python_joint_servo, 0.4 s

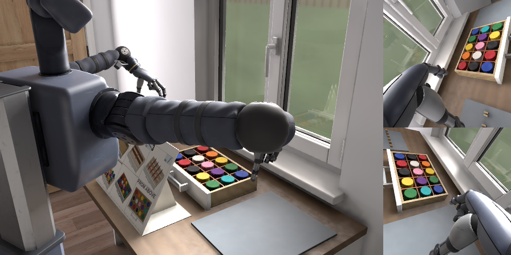R joints 42 104 -61 115 118 -33 -16, 404 -407 216, -6 25 -97, 96 30 2, 72, tips 15 -12 123, 15 105 124, 6 43 74, -10 40 66, -21 39 59. L joints 81 34 -68 56 108 -74 -55, 670 191 279, 2 -9 -100, -31 95 -9, 96, tips 15 13 123, 24 -106 124, 7 -107 125, -10 -40 66, -21 -39 60. Torso joints 717. Camera -529 -745 753, 79 48 -38, 51 -86 -2
right.servo_j([0.727, 1.819, -1.073, 2.015, 2.057, -0.571, -0.282])
right.gripper.move(0.072)
right.move_thumb(0.015, -0.012, 0.123)
right.move_index(0.015, 0.105, 0.124)
right.move_middle(0.006, 0.043, 0.074)
right.move_ring(-0.010, 0.040, 0.066)
right.move_little(-0.021, 0.039, 0.059)
left.servo_j([1.408, 0.592, -1.185, 0.974, 1.884, -1.291, -0.958])
left.gripper.move(0.096)
left.move_thumb(0.015, 0.013, 0.123)
left.move_index(0.024, -0.106, 0.124)
left.move_middle(0.007, -0.107, 0.125)
left.move_ring(-0.010, -0.040, 0.066)
left.move_little(-0.021, -0.039, 0.060)
torso.move(0.717)

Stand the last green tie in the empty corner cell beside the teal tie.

right.servo_j([0.747, 1.849, -1.090, 2.015, 2.111, -0.588, -0.333])
right.move_thumb(0.015, -0.013, 0.123)
right.move_index(0.015, 0.106, 0.124)
right.move_middle(0.006, 0.044, 0.073)
left.servo_j([1.416, 0.591, -1.182, 0.961, 1.885, -1.301, -0.965])
left.move_index(0.024, -0.105, 0.124)
